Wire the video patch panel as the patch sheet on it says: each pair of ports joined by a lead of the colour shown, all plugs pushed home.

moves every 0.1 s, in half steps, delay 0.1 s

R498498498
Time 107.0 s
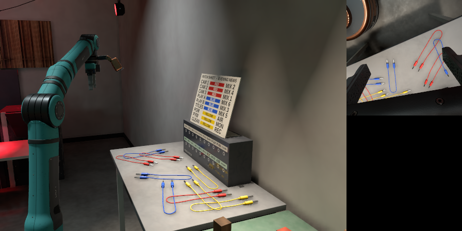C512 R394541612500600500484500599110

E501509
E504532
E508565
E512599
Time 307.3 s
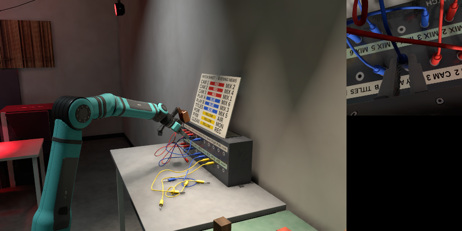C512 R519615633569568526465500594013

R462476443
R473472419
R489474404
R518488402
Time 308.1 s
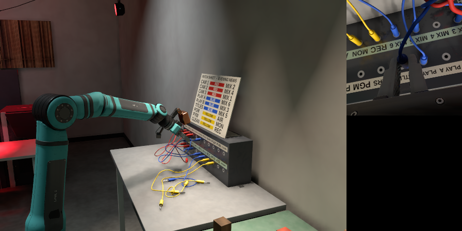C512 R520612609568568526464500593013

R540516496
R523508500
R509500499500500500500
hold
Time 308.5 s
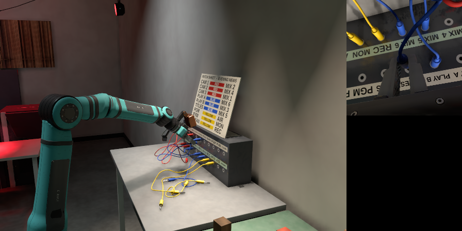C512 R527616608569568525465500594013

hold
hold
R509498503
R519498507500498500500
R526498510
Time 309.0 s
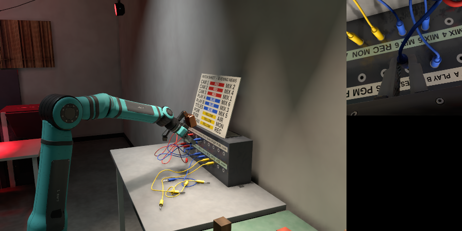C512 R527615609568568525465500594013

R529498509
R531496510502500501500
R534496511
R534496511
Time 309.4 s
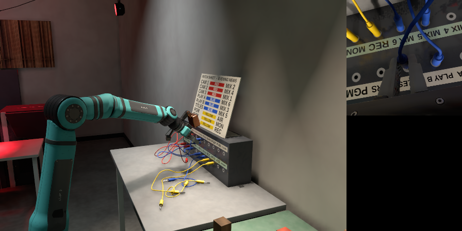C512 R532616610568569526464500593013

R534498511
R528498511
R524498509
hold
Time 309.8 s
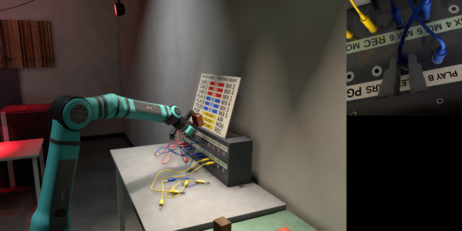C512 R536616612567570526465500594013

hold
R504498501
R496498499
hold
hold
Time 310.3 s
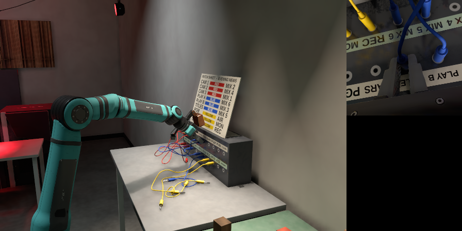C512 R538616612567569526465500594013

hold
hold
R499496497500500500513
hold
R495492496500500500510
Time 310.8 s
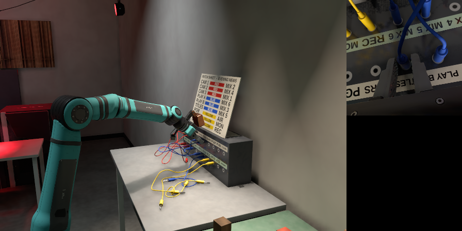C512 R538616612568569526465500594026

R485482494
R471470491500500500520
R446458495499500502500
R423450501499500504534
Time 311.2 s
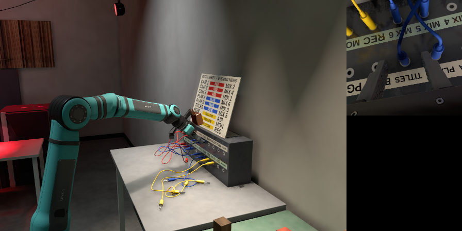C512 R535613612568569526465500594052

R398448515497500507500
R383448526496500511535
R370452539494500515500
R363454545494500517503
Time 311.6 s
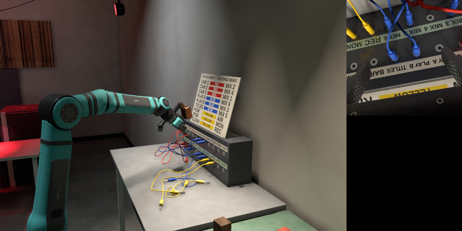C512 R518605615565572524465500594108

R371458543494500517500
R385464538494500515500
R412472529495500513500
R439480520
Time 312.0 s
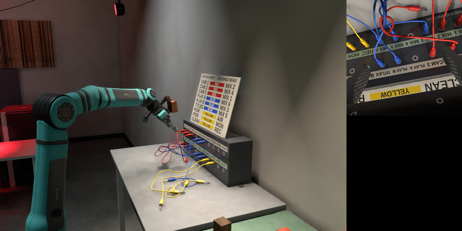C512 R497598622558579522465500594110

R466488511
hold
hold
hold
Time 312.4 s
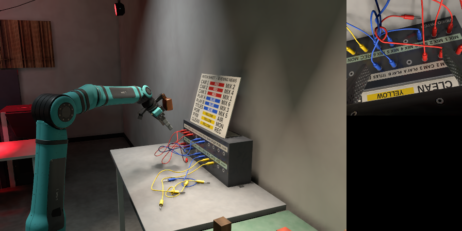C512 R491597624556580521465500594110

R507502511500500500485
R516506525501500496460
R532516552503500493460
R546524577504498489460
R562532602507498486470
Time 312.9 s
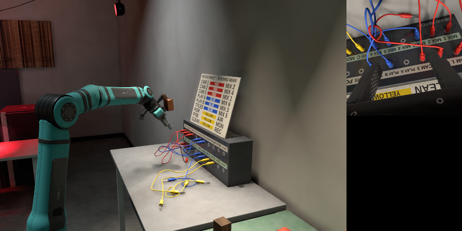C512 R494598628557579521465501594064

R571538617508500484487
R573540618509500482500
R568540607506500483500
R563540583505500487500
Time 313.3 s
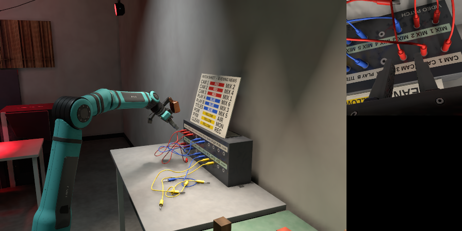C512 R505605647563574524465500594030

R554538561504500491500
R544534536
R535530522
R524522509
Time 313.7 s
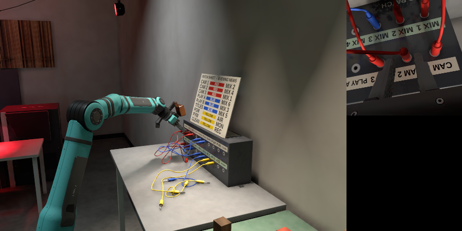C512 R515612659568569525465500594030

R515514506
hold
R501502498503500499470
R499498497
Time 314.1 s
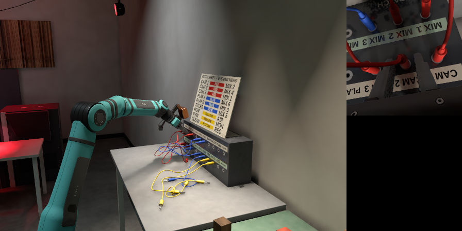C512 R519615661568569525465500594030

hold
R498496499500500500500
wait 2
R495496496
R489494494
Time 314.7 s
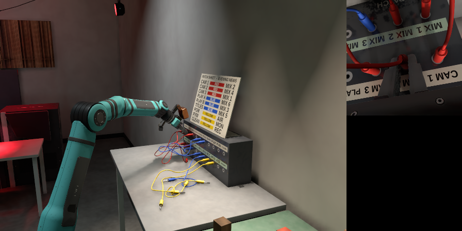C512 R519616661568569526465500594013

R478494490
R467494485
R454494480498500499500
R445492475
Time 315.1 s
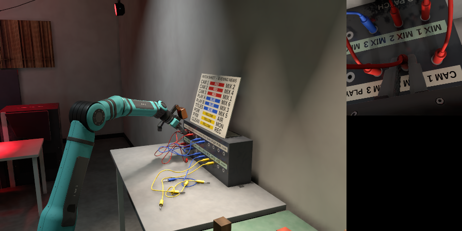C512 R517616660568568526464500593013

R449490476
R457484477
R461474468
R457458451
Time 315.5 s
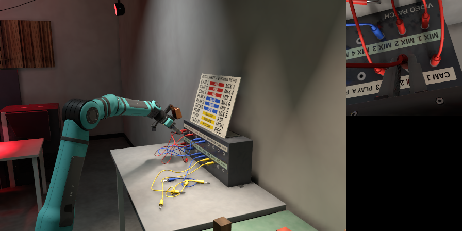C512 R508615657568568526464501593013

R459438429
R465422412501500503500
R472414399
R476408394
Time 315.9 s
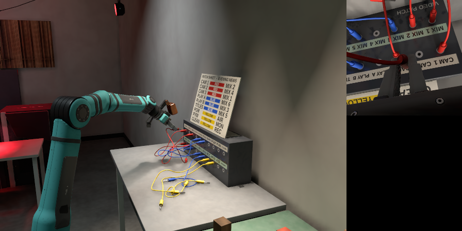C512 R502604645568568526464500593013

R480406391499500502500
R483406393
R491408396497500501500
R496410400
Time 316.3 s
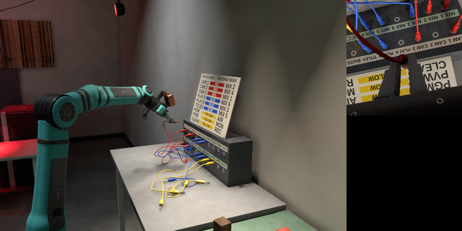C512 R499589627567569527464500593013

R501412404499502504500
R505412405
R507412404
R508412407499500502500
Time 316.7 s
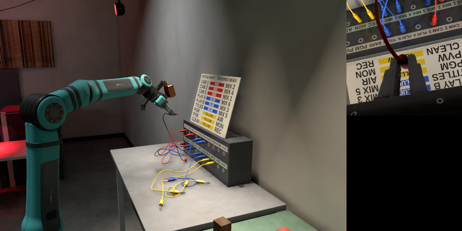C512 R499575611566570526464500593013

R508410405
R508412405497500501500
R509412405
R508412407
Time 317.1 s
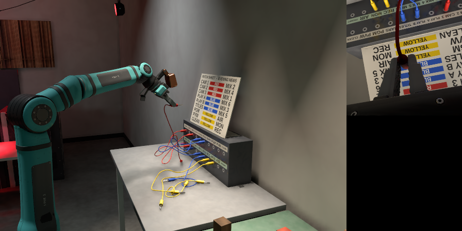C512 R501560595566571525464500593013

R507414409499500502500
R507420415
R504434429
R502452449
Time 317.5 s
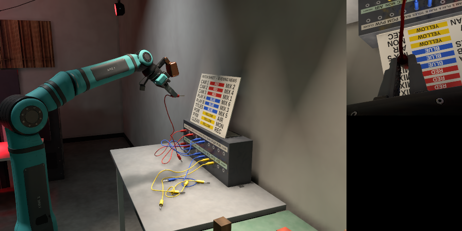C512 R503546580565572525464500593013

R501474470
hold
hold
hold
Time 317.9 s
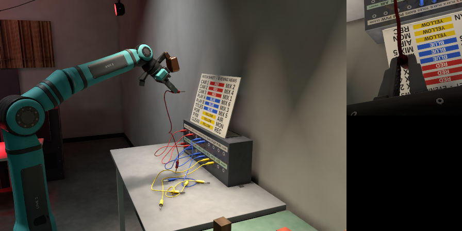C512 R503542575565572525464500593013

hold
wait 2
R491488495499500502500
R485476490499500504500
R474458484497500507500
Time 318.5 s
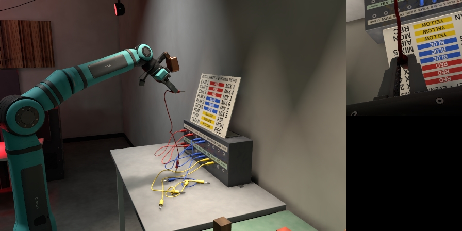C512 R503542575565572525464500593013

R463446479496500511500
R456434475495502513500
R451430472495502513500
R452428473495500513500
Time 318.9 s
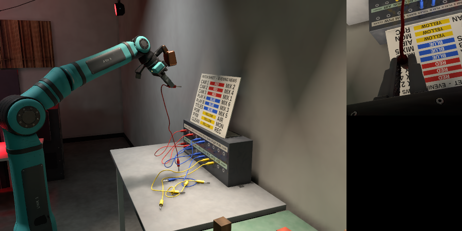C512 R498534572561576523464500593013

R454432474495500513500
R464444478496500511500
R472460483
R483476489498500506500
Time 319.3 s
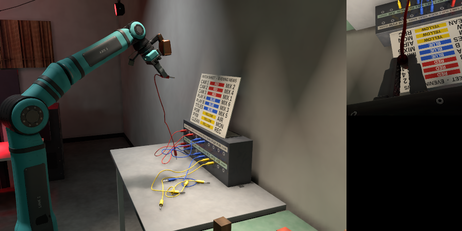C512 R490523568555581521465500594013

hold
hold
hold
hold
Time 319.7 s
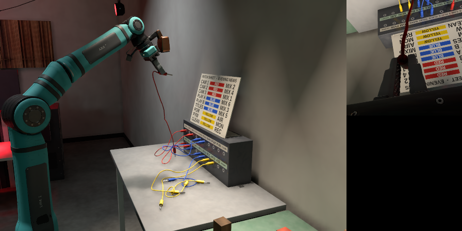C512 R489520567553582520465500594013

hold
hold
hold
R504486506501500496500
